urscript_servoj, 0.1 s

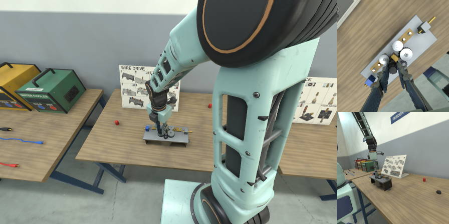R joints -29 17 6 125 -3 38 67, 344 216 134, 0 0 -100, -49 -87 0, 25. Torso joints 380. Base. Camera -3 142 692, 64 6 -76, 10 -100 0
servoj([-0.5140, 0.3016, 0.1027, 2.1787, -0.0529, 0.6641, 1.1711])
rq_move(208)
set_torso([0.380])
set_base([0.000, 0.000, 0.0000])

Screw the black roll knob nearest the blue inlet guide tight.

servoj([-0.6002, 0.3018, 0.0086, 2.1762, -0.0070, 0.6651, 1.5849])
rq_move(219)
set_base([0.000, 0.000, 0.0001])
